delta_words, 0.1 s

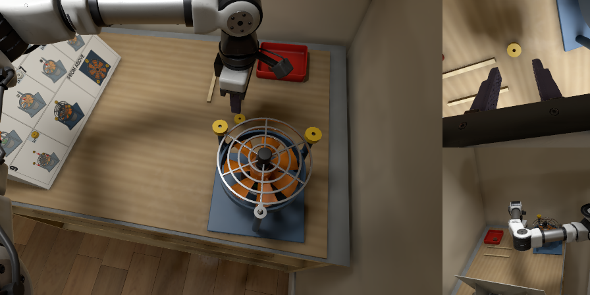R 8 494 364, 0 100 -1, -26 -1 -97, 44. Base. Camera 605, -6 90 44, 100 6 0

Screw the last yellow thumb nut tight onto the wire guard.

R right 1 down 36 away 2 ccw 21 B500500500
